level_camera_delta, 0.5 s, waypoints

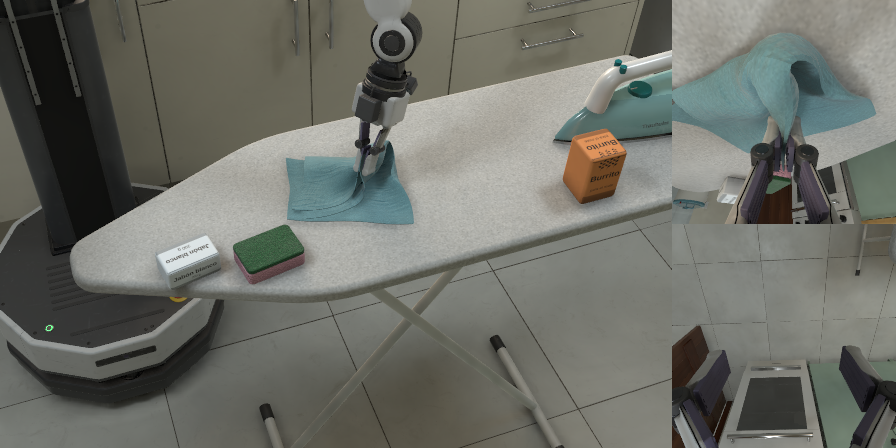R -589 793 733, 0 100 0, 94 0 33, 96. L 45 986 1067, -20 94 -28, 81 0 -58, 3. Camera 1917, 0 73 69, 100 0 0

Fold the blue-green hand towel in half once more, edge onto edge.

R499500499500500500500 L522501479512470508499
